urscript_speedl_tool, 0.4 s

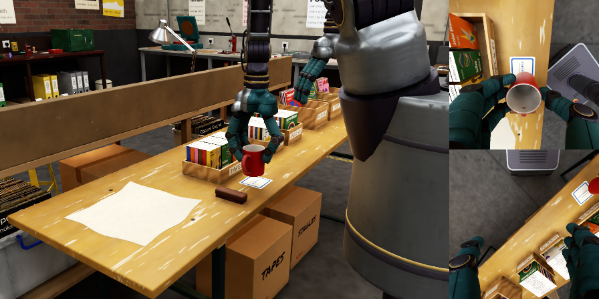R 410 292 1500, 0 100 0, -98 0 -20, 202, tips 0 -119 232, 37 116 235, 0 116 235, -37 116 235. L 107 456 1270, 0 100 0, 83 0 -55, 71, tips 0 50 232, 37 -32 235, 0 -49 235, -37 -32 234. Camera 580, 0 33 94, 100 -1 0

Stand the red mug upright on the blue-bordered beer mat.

speedl(in_tool([0.001, 0.000, 0.001, 0.00, 0.00, 0.00]), a=5) # right
rq_move(0) # right
set_thumb([0.000, 0.000, 0.000]) # right
set_index([0.000, 0.000, 0.000]) # right
set_middle([0.000, 0.000, 0.000]) # right
set_ring([0.000, 0.000, 0.000]) # right
speedl(in_tool([0.073, -0.012, 0.090, 0.00, 0.00, 0.00]), a=5) # left
rq_move(184) # left
set_thumb([0.000, 0.000, 0.000]) # left
set_index([0.000, 0.000, 0.000]) # left
set_middle([0.000, 0.000, 0.000]) # left
set_ring([0.000, 0.000, 0.000]) # left
